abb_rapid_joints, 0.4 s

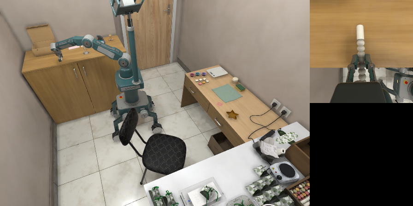R joints 17 52 55 -36 61 77, 675 -311 246, 10 -57 -82, -98 -18 1, 16. Base. Camera 79 1562 1249, -16 -68 -72, -97 23 -1
MoveAbsJ [17.3,52.3,54.8,-36.0,60.5,76.8], vmax, fine, tool0;
g_MoveTo 15.5;
Set_base [0.0,0.0,0.0];

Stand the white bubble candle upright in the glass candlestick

MoveAbsJ [17.3,51.7,53.4,-35.4,62.1,75.6], vmax, fine, tool0;
g_MoveTo 0.0;
